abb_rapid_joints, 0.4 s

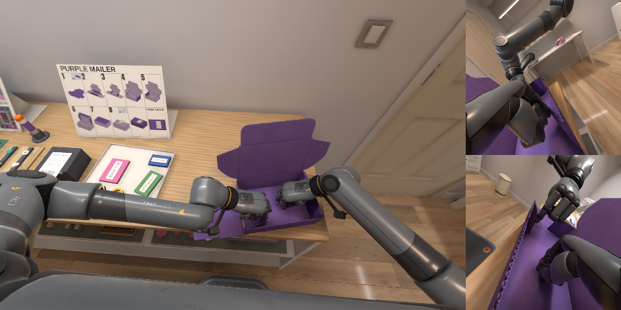R joints 1 46 -28 114 73 -64 -58, 405 -160 838, 1 6 -100, 7 100 6, 0, tips 15 46 122, 24 51 125, 6 51 124, -13 52 121. L joints 40 51 -89 120 30 -17 18, 340 -65 883, -1 -30 -95, -17 94 -29, 0, tips 23 -44 80, 24 -49 124, 6 -44 75, -13 -40 67. Torso joints 759. Base. Camera 121 6 1505, 59 4 -81, 8 -100 0
T_ROB_R: MoveAbsJ [0.7,45.8,-28.3,113.5,72.8,-64.3,-58.1], vmax, fine, tool0;
T_ROB_R: g_MoveTo 0.0;
T_ROB_R: Set_thumb [15.2,45.9,122.3];
T_ROB_R: Set_index [23.9,51.4,124.5];
T_ROB_R: Set_middle [5.6,51.2,124.4];
T_ROB_R: Set_ring [-13.0,51.6,121.0];
T_ROB_L: MoveAbsJ [40.0,50.6,-89.4,120.4,30.0,-17.0,17.6], vmax, fine, tool0;
T_ROB_L: g_MoveTo 0.0;
T_ROB_L: Set_thumb [23.4,-44.0,80.5];
T_ROB_L: Set_index [23.7,-49.1,124.0];
T_ROB_L: Set_middle [5.6,-43.6,75.4];
T_ROB_L: Set_ring [-13.1,-40.3,67.0];
Set_torso [758.8];
Set_base [0.0,0.0,0.0];

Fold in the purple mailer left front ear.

T_ROB_R: MoveAbsJ [0.8,45.5,-28.8,112.4,72.5,-64.0,-58.7], vmax, fine, tool0;
T_ROB_R: Set_thumb [19.2,61.9,115.3];
T_ROB_R: Set_index [22.9,41.5,120.5];
T_ROB_R: Set_middle [5.6,45.4,121.4];
T_ROB_R: Set_ring [-13.4,51.8,121.0];
T_ROB_L: MoveAbsJ [37.1,54.2,-86.3,121.4,27.4,-17.1,18.3], vmax, fine, tool0;
T_ROB_L: Set_thumb [23.4,-44.1,80.5];
T_ROB_L: Set_index [23.6,-45.2,122.0];
T_ROB_L: Set_middle [5.6,-43.6,75.3];
T_ROB_L: Set_ring [-13.1,-40.3,67.1];
